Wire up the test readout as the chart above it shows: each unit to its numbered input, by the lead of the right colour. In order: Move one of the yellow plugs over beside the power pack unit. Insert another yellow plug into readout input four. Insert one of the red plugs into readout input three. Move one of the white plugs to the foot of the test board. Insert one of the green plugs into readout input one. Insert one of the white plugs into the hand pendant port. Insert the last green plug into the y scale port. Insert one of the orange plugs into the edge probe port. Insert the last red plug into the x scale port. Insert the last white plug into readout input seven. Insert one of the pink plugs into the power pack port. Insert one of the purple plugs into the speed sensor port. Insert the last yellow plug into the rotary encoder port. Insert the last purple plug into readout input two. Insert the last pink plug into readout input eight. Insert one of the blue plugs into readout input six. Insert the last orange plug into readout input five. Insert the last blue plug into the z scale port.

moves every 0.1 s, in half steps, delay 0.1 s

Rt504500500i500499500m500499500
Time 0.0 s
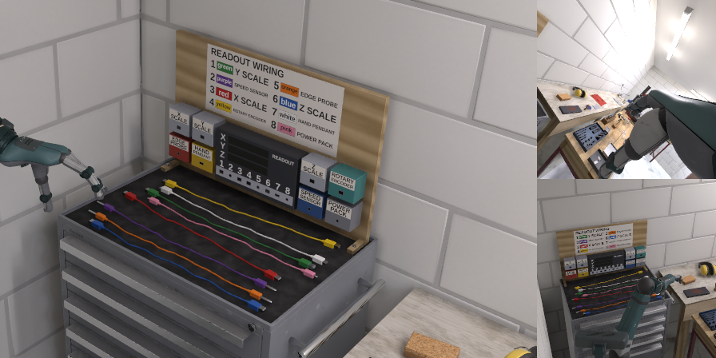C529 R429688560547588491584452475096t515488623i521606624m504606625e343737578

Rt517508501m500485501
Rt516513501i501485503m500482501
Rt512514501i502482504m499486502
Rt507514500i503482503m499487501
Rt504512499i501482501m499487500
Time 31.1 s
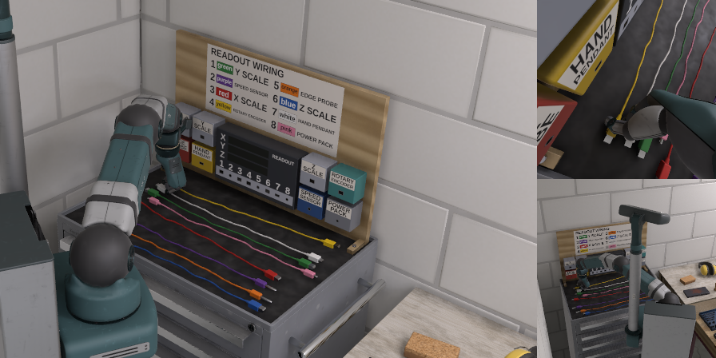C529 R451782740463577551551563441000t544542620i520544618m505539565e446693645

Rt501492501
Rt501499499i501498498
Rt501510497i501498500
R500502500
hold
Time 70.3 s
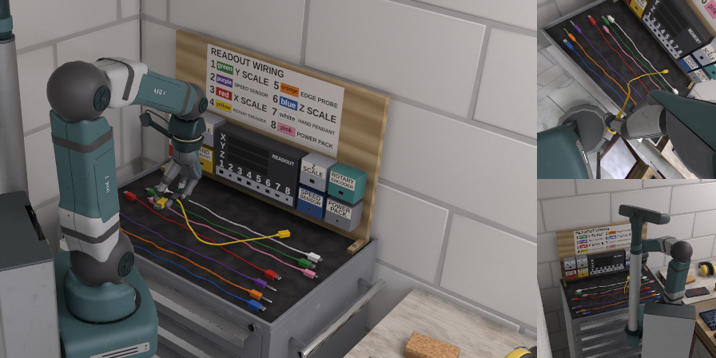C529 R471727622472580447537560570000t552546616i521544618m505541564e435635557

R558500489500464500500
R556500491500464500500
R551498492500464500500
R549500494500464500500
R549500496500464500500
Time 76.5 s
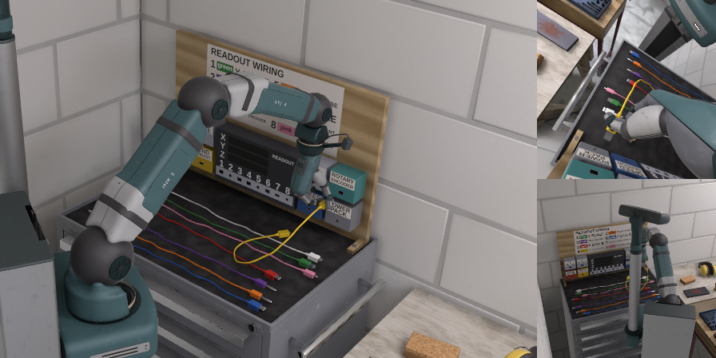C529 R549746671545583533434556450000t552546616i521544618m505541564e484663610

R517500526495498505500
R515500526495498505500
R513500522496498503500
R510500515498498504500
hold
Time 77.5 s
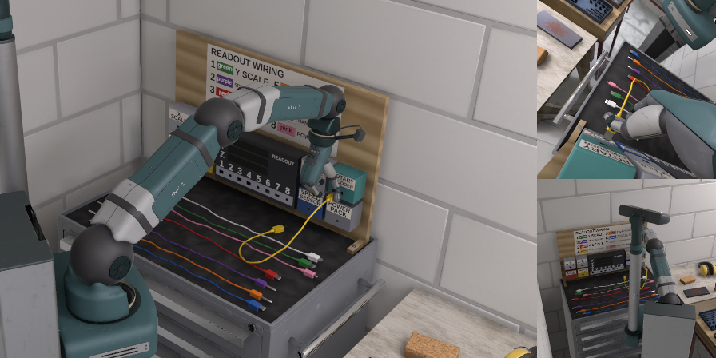C529 R554746678540587530433550445000t552546616i521544618m505541564e489675617

hold
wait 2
R502500500
R504500502
hold
R504502502
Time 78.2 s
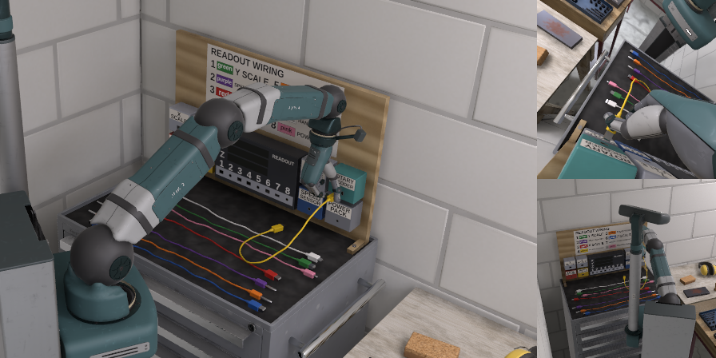C529 R554746679540587530433550445000t552546616i521544618m505541564e490675617

R503500504
R503498504
R503500504
R503500504
R503500504
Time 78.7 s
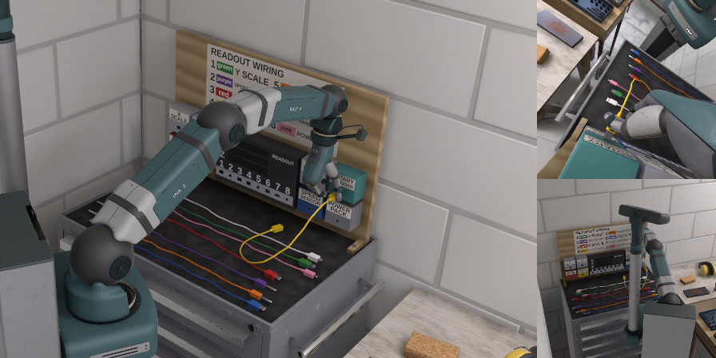C529 R555746680540587530433550445000t552546616i521544618m505541564e490678618

R503500504
R503500504
hold
hold
hold
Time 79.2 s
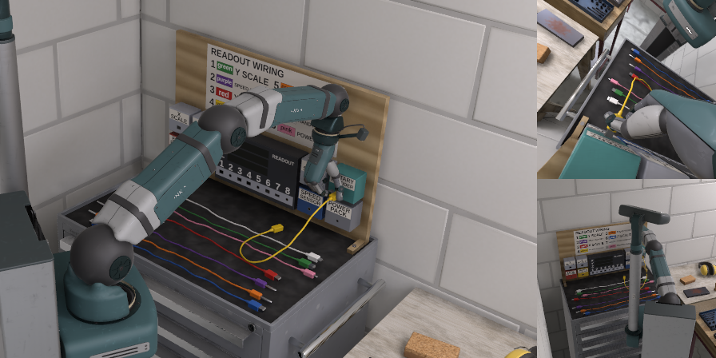C529 R556746681540587530433550445000t552547615i521544618m505541564e491679619

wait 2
R502500502
R503500504
hold
R503500504
R503500504t502500500
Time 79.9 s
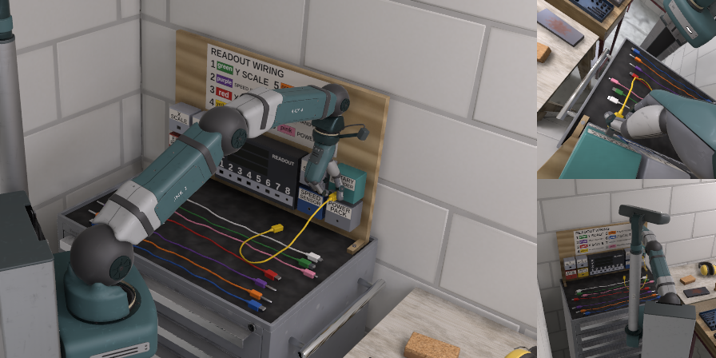C529 R556746681540587530433550445000t552547615i521544618m505541564e491680620

R503502504t503500499
Rt504500499i499499499
Rt502500499
Rt499500500
hold
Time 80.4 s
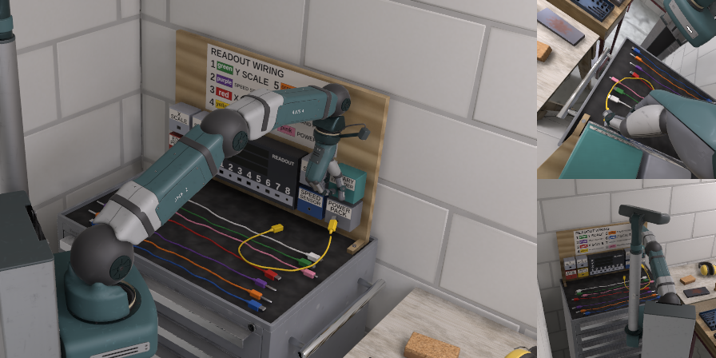C529 R557747682540587530433550445000t555547614i520543617m505541564e492682620

Rt498500501i501500501
hold
hold
hold
Rt496499502
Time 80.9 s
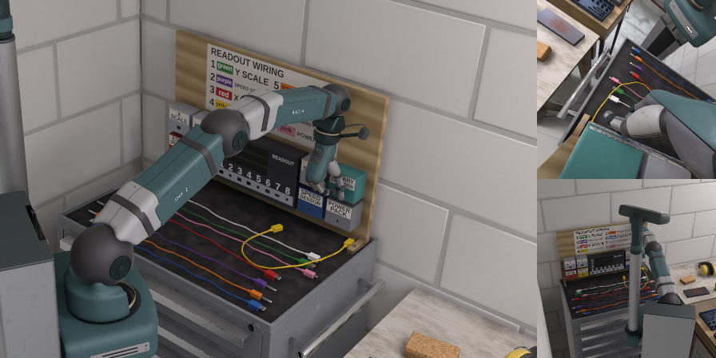C529 R557747682540587530433550445000t551547616i521543618m505541564e492681620

Rt501499501
Rt501499501
Rt501500501
Rt501500501
Rt501499500
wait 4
R491500489504500497500t501500500
R480500479509502491500
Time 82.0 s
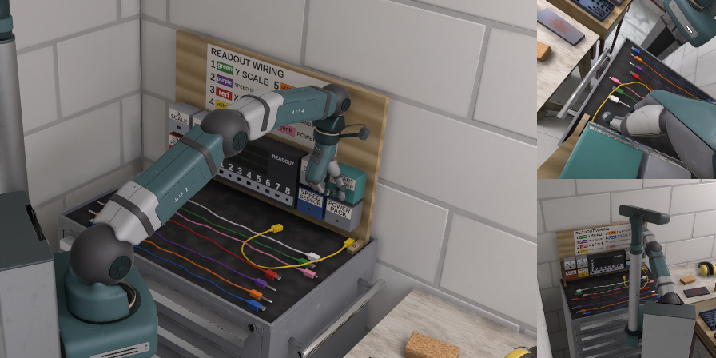C529 R556747681542585531434552447000t554545617i521543618m505541564e491678619

R465500470512506487500
R455506470512510487500
R451518490507514493500
R450528510502518498500
R453534522500518500500
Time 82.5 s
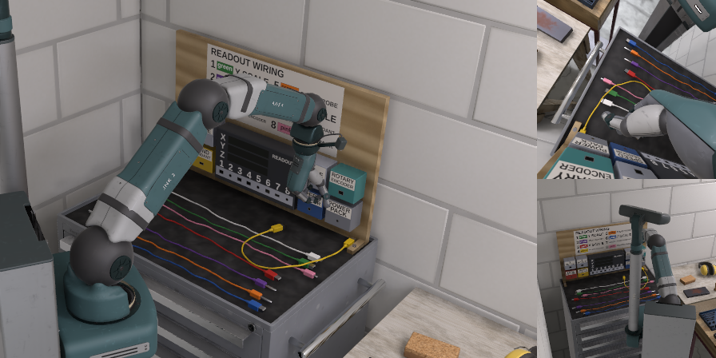C529 R545750678551579532433561458000t555545617i521543618m505541564e481663612

R456534527500516502500
R458534529500512502500
R460536529500508500500
R460536531500504500500
R462536532
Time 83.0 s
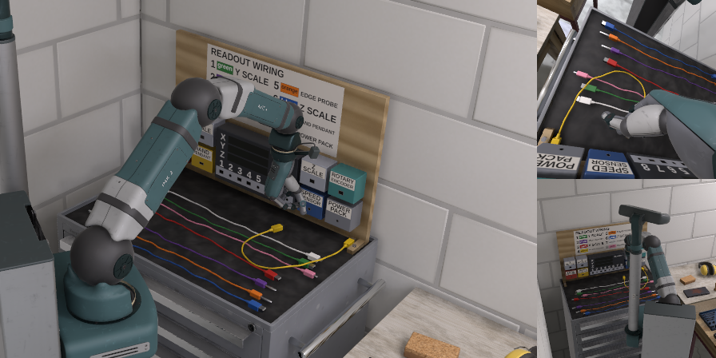C529 R534760685554580527428560465000t555545617i521543618m505541564e477665618

R464536530500502500500
R462538530
R464536530500502500500
R466536530
R475530525
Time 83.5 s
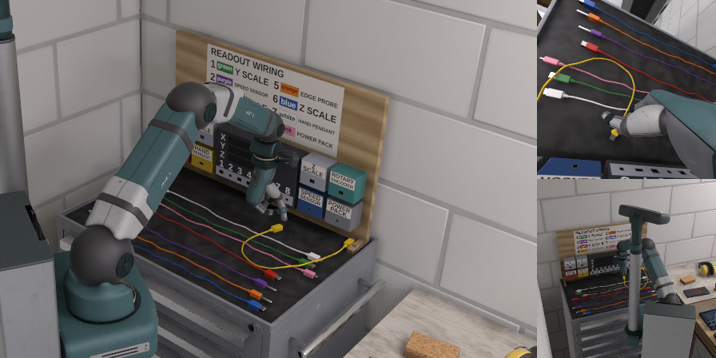C529 R524770693555580525428560466000t555545617i521543618m505541564e475671625

R482522518
R491510509
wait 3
R500500500
hold
hold
R502502500
R504504502
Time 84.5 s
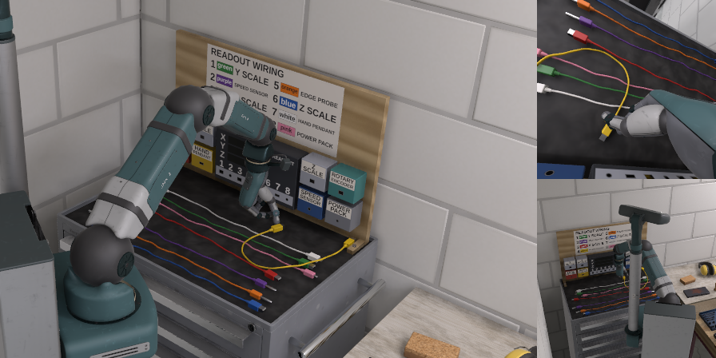C529 R521773696555580526428560466000t555545617i521543618m505541564e474673627

R505506507
R505506507
R505508507
R505510507
R505512507500498500500
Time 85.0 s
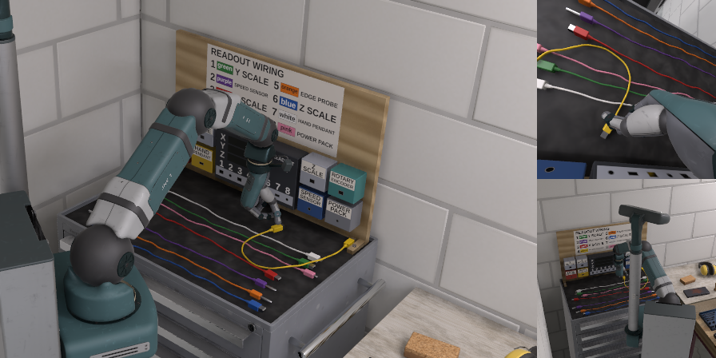C529 R522775698554580526428560466000t555545617i521543618m505541564e475676628

R505510507
R503512504
R502512502
R502512502
R502514500
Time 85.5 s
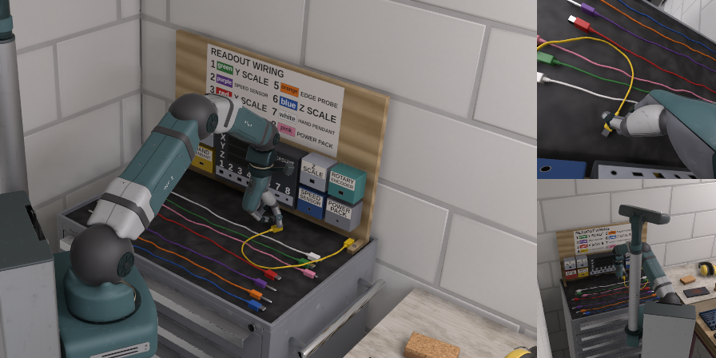C529 R523778699554580526428560465000t555545617i521543618m505541564e476679630

R500514500
R500512498
R500510498
R500508500
hold
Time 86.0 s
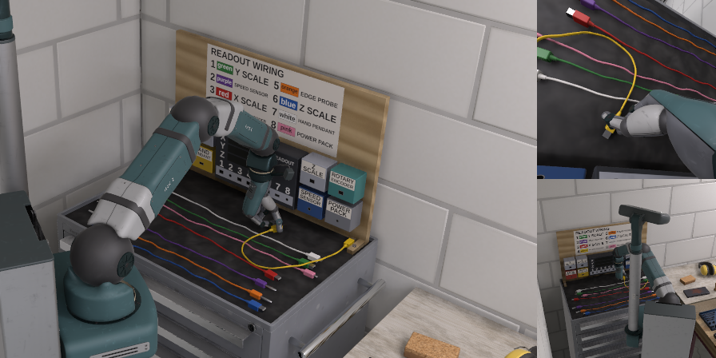C529 R524782699554580526428560465000t555545617i521543618m505541564e477680630

R500500500
hold
hold
hold
Rt488500504
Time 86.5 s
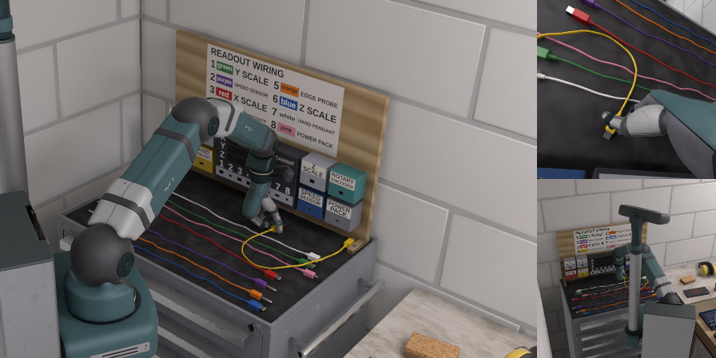C529 R524782699554580526428560465000t555545617i521543618m505541564e477680631

hold
Rt489500502
Rt494495502i499501499
Rt500490502
Rt501489501i499502499
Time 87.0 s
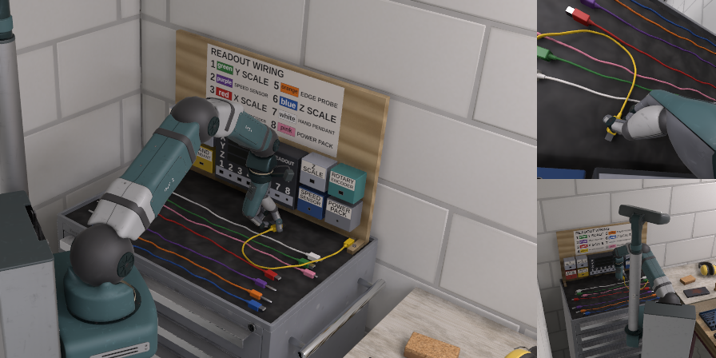C529 R524782699554580526428560465000t549541619i520543617m505541564e477680631

hold
Rt501501499i501501500
Rt494510499i501499501
Rt493511500
Rt492511500
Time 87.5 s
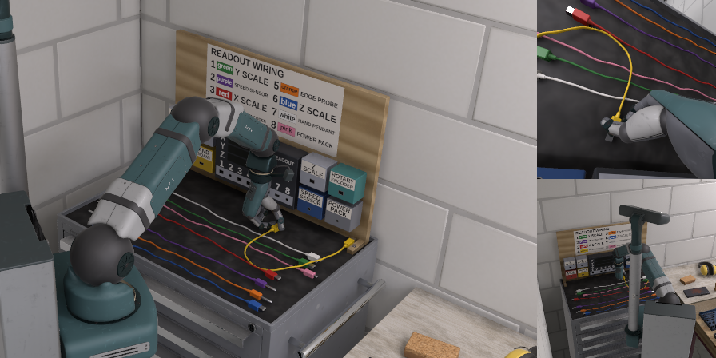C529 R524782699554580526428560465000t547540620i520544618m505541564e477680630

Rt494517496i500498500
Rt496520493i500496499
Rt497518493i499495498
Ri499493496
Rt496513495i499493494
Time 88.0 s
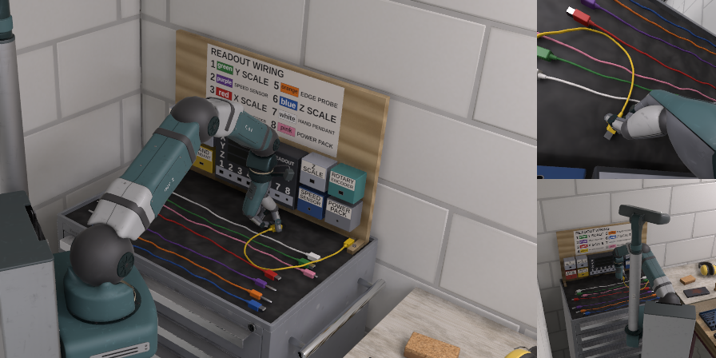C529 R524782699554580526428560465000t549550616i520543618m505541564e477680630

hold
hold
hold
hold
hold
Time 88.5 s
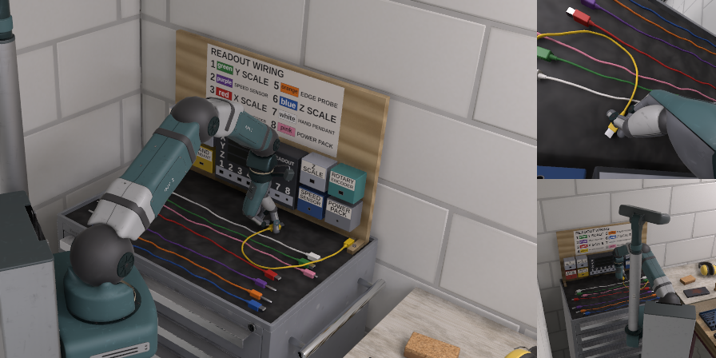C529 R524782699554580526428560465000t550553614i519536612m505541564e477680630

hold
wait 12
R500502500
R500500500
hold
hold
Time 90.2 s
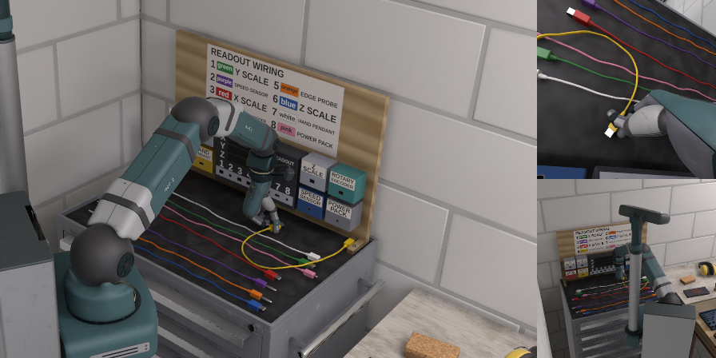C529 R524781699554580526428560465000t550554614i519536612m505541564e477680630

Rt506489503i501504504
Rt514468504
Rt512467504i501506505
Rt514475499i501505504
Rt513500494i501503502
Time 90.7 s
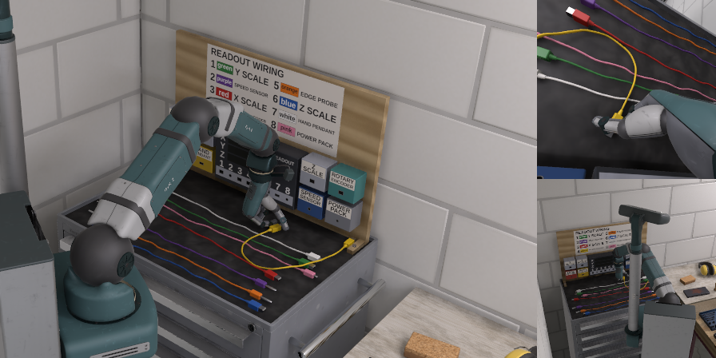C529 R524782699554580526428560465005t566521617i521543618m505541564e476680630

Rt510512493i500500501
Rt505514495i500499500
Rt501509498
Rt494509501i500500499
hold
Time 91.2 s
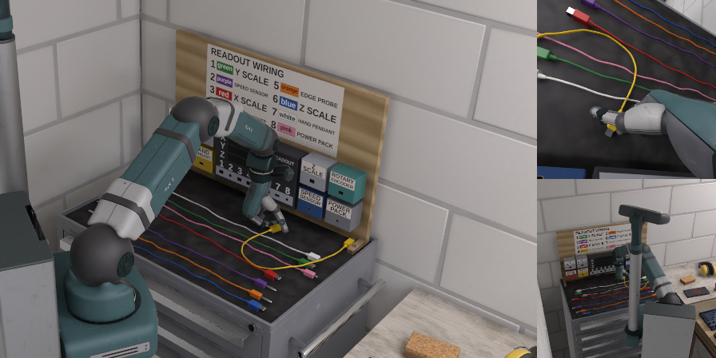C529 R524782699554580526428560465000t573537612i521542618m505541564e477680630

Rt494506501
Rt495505501i500501500
Rt495504500
Rt496504500
Rt497502500
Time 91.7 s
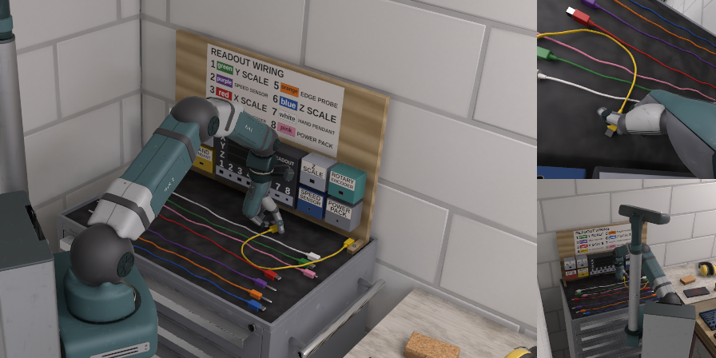C529 R524782699554580526428560465000t563545613i521543618m505541564e477680630

Rt498501500
Rt499501500
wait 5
R498498498500498500500
R498498498500494500500
R498500498500492500500
R496500498500492500500
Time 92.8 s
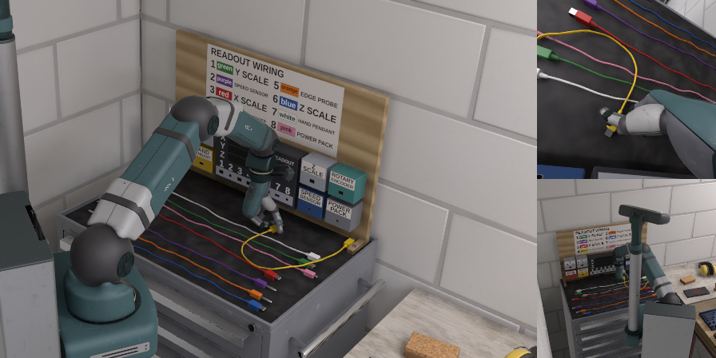C529 R523781699553580528429560463000t562546613i521543618m505541564e476680630

R498500498
hold
hold
Rt492499504
hold
hold
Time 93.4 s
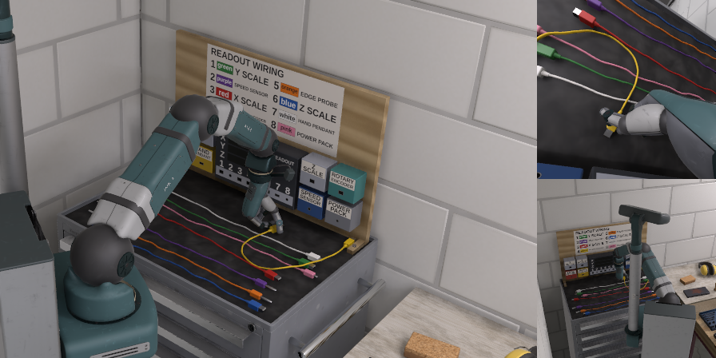C529 R523781699553580529430560461000t558546616i521543618m505541564e476679630

hold
hold
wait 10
Rt489500503
hold
Rt490499502
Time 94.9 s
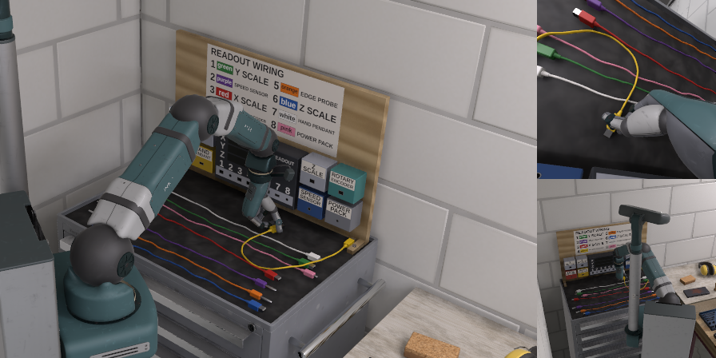C529 R523781699553580529430560461000t550545619i521543618m505541564e476679630

Rt496495502i499501500
Rt501491501
Rt501490501
Rt501491500i500502501
Rt499503499
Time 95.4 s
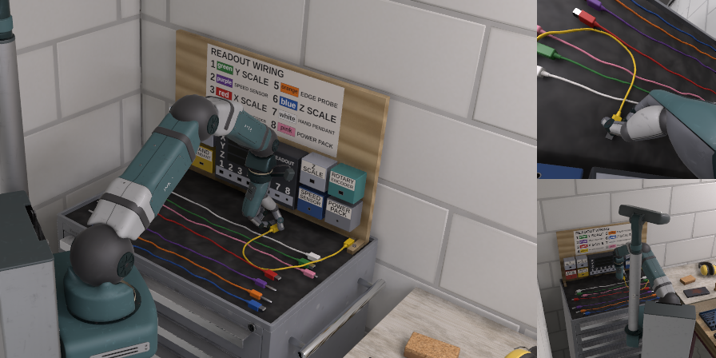C529 R523781699553580529430560461000t549534620i520544618m505541564e476679630

Rt494510499i501500500
Rt494511500
Rt493512500i500499500
Rt494517496i500497499
Rt496522493i499496499
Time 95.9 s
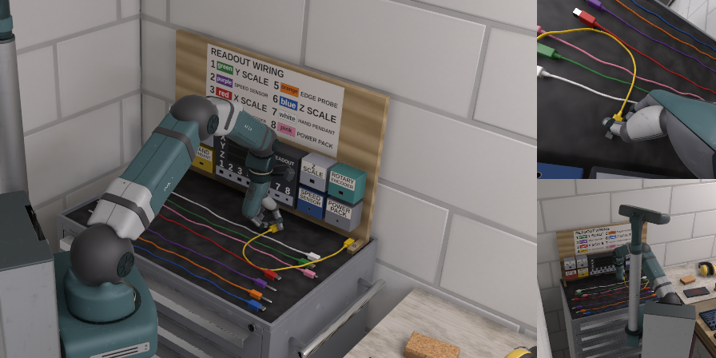C529 R523781699553580529430560461000t547542620i521545619m505541564e476679630

Rt497521492i499494497
Rt497517493i499493496
Rt498507496i500494496
hold
Rt495484506i501508504
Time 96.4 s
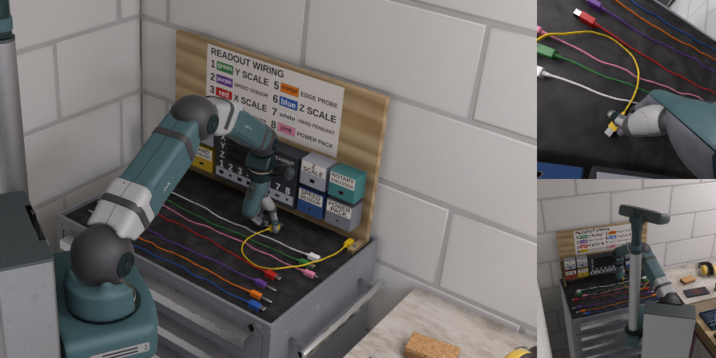C529 R523781698553580529430560461000t550554615i519537614m505541564e476679630

Rt498481506i503513507
Rt502481505i503514508
Rt502487502i500515507
Rt501497499
Rt496508500i498499500
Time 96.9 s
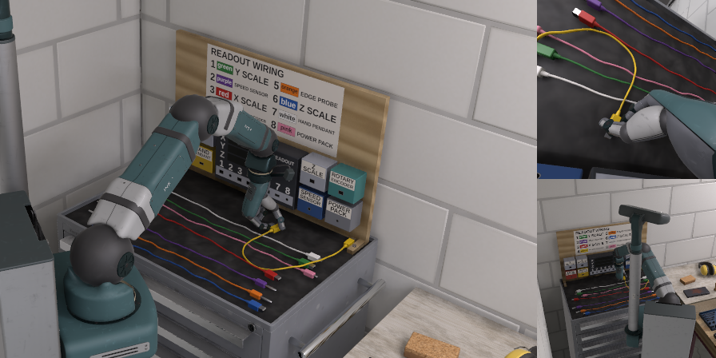C529 R523781699553580529430560461000t551533620i521550621m505541564e476679630

Rt493511500i499492496
Rt496506501i500496500
Rt501508498i500495498
Rt499511497i501496498
Rt498515495i500495497
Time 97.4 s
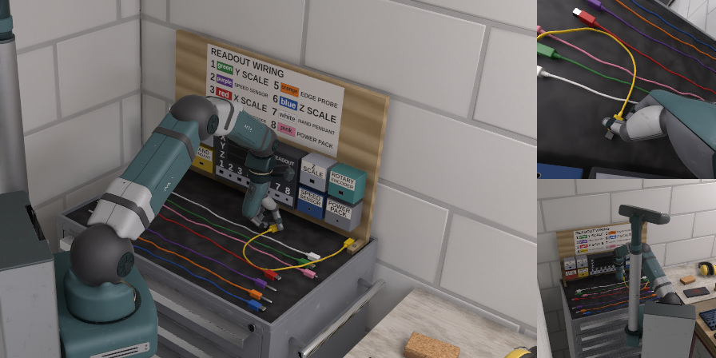C529 R523781698553580529430560461000t549542620i520545620m505541564e476679630

Rt497515495i500497498
Rt497513495i500498499
Rt498508497i501502501
Rt500499499i502505502
hold
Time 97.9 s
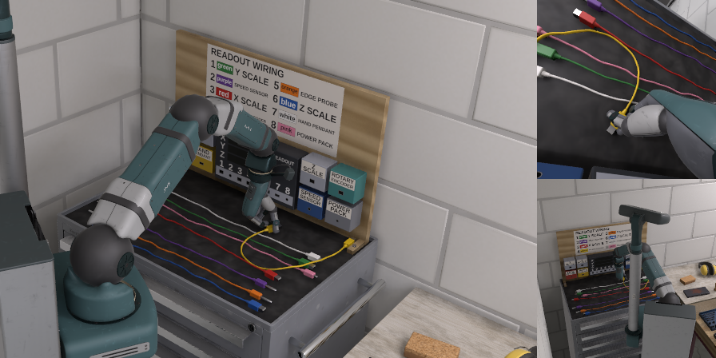C529 R523781699553580529430560461000t550553615i521542618m505541564e476679630

hold
hold
hold
hold
hold
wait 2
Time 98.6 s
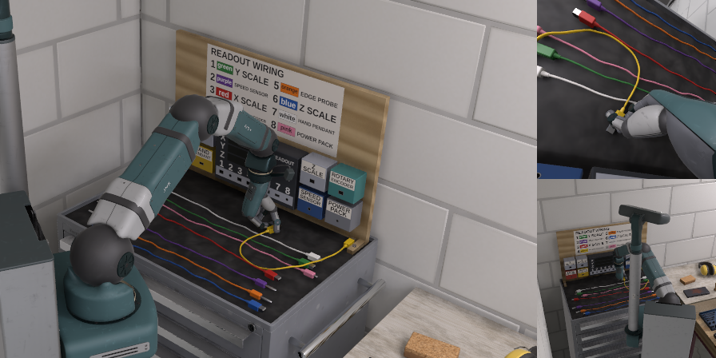C529 R523781699553580529430560461000t551551614i522545619m505541564e476679630

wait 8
Rt503493503i499500501
Rt515475502i499500502
Rt516467501
Rt513484498i499500500
Rt505508496
Rt499518497i500500499
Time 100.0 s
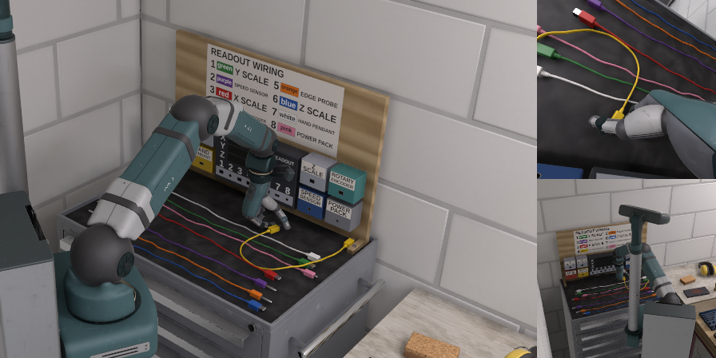C529 R523781698553580529430560461001t568527615i520545620m505541564e476679630

Rt496516499
Rt495509500
hold
Rt498502500
hold
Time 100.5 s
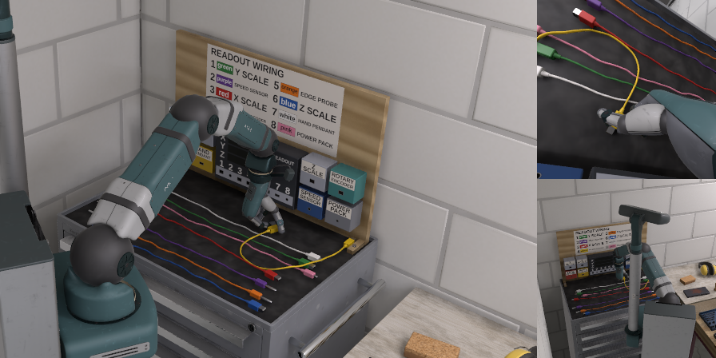C529 R523781699553580529430560461000t562544614i520545620m505541564e476679630

hold
hold
hold
Rt499501500
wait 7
R498500500
R498500500500498500500
R496500500
R496500500500498500500
R496500500500498500500
R496502498
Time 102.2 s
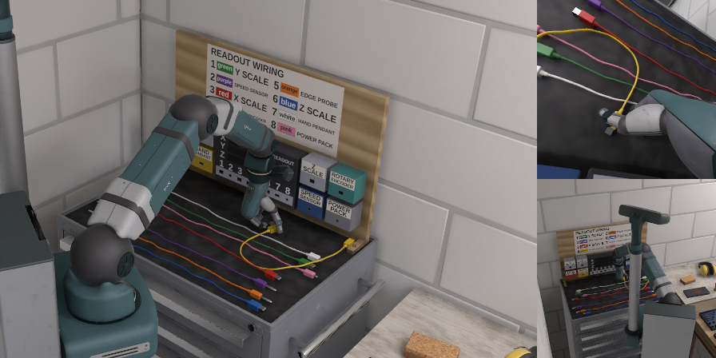C529 R522782699552580530431560460000t562544614i520545620m505541564e476679630

R497502496
R497500496
hold
R498500498
hold
